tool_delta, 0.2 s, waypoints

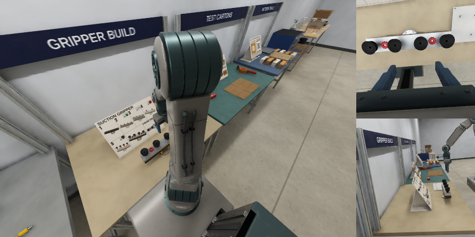R -74 545 443, 0 100 0, 74 0 67, 80. Base. Camera 827, 0 73 68, 100 0 0

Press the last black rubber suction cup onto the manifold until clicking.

done
